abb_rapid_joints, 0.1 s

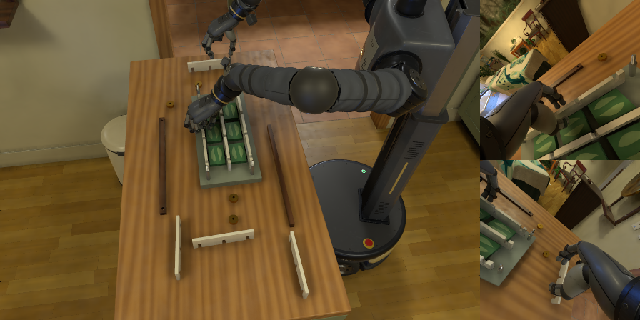R joints 112 30 -109 102 -106 58 -116, 577 -55 122, 0 0 -100, 96 28 0, 48, tips 15 15 124, 23 78 125, 6 78 126, -10 40 66, -21 39 60. L joints -55 143 40 107 67 -53 94, 587 229 60, 0 0 -100, -96 -28 0, 24, tips 15 -27 124, 24 -66 125, 6 -66 125, -10 -40 66, -21 -39 60. Torso joints 645. Base. Camera 365 1006 930, 9 -61 -79, -99 -14 0
T_ROB_R: MoveAbsJ [112.3,29.9,-109.2,102.3,-106.2,58.3,-115.9], vmax, fine, tool0;
T_ROB_R: g_MoveTo 47.9;
T_ROB_R: Set_thumb [14.8,15.2,124.3];
T_ROB_R: Set_index [23.4,78.2,125.4];
T_ROB_R: Set_middle [6.1,78.2,125.7];
T_ROB_R: Set_ring [-9.9,40.4,66.1];
T_ROB_R: Set_little [-21.4,38.8,59.5];
T_ROB_L: MoveAbsJ [-54.9,143.0,40.4,107.1,67.4,-52.7,93.6], vmax, fine, tool0;
T_ROB_L: g_MoveTo 24.0;
T_ROB_L: Set_thumb [14.8,-27.4,124.2];
T_ROB_L: Set_index [23.8,-66.3,125.4];
T_ROB_L: Set_middle [6.2,-66.5,125.4];
T_ROB_L: Set_ring [-10.0,-40.4,66.0];
T_ROB_L: Set_little [-21.3,-39.1,59.6];
Set_torso [644.5];
Set_base [0.0,0.0,0.0];

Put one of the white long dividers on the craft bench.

T_ROB_R: g_MoveTo 48.3;
T_ROB_R: Set_thumb [14.9,15.0,124.3];
T_ROB_R: Set_index [23.8,78.5,125.3];
T_ROB_R: Set_middle [6.0,78.3,125.7];
T_ROB_R: Set_ring [-9.9,40.4,66.2];
T_ROB_R: Set_little [-21.2,38.8,59.6];
T_ROB_L: MoveAbsJ [-54.9,143.0,40.4,107.0,67.4,-52.7,93.6], vmax, fine, tool0;
T_ROB_L: g_MoveTo 18.8;
T_ROB_L: Set_thumb [14.8,-31.3,124.2];
T_ROB_L: Set_index [23.7,-62.2,125.4];
T_ROB_L: Set_middle [6.2,-61.5,125.5];
T_ROB_L: Set_ring [-10.2,-40.2,65.3];
T_ROB_L: Set_little [-21.0,-39.2,59.7];
